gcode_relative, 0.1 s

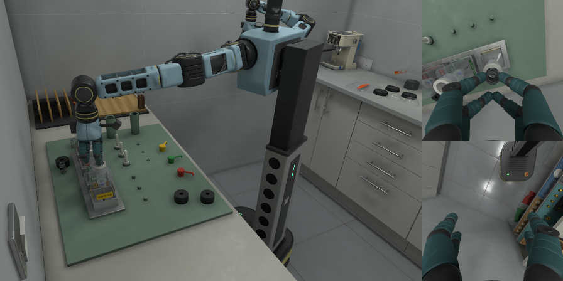R 340 -331 348, 0 0 -100, 0 100 0, 112, tips 19 -66 131, 19 66 131, -19 66 131, -19 -66 131. L 197 778 194, 1 0 -100, -74 67 -1, 15, tips 19 15 131, 19 -16 131, -19 -6 128, -19 7 128. Base. Camera -563 1245 736, 50 -72 -48, -80 -60 6

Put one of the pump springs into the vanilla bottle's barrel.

T2 G91 G1 X0.0 Y0.0 Z0.0 A0.0 B0.0 C0.0 S0.6
